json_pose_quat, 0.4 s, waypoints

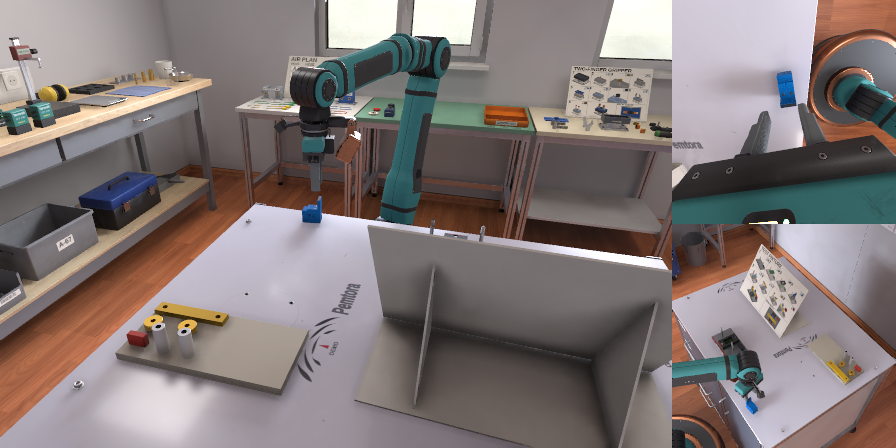R 435 -125 109, 0 1 -100, -97 -25 -1, 39. Base. Camera 1367 232 520, -84 -28 -47, -31 95 0
{"arm": {"position": [0.435, -0.125, 0.109], "rotation": [0.006, -0.790, 0.613, 0.003], "gripper": 0.039}, "base": [0.000, 0.000, 0.000]}

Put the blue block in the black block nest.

{"arm": {"position": [0.432, -0.142, 0.034], "rotation": [-0.001, -0.769, 0.639, 0.000]}}
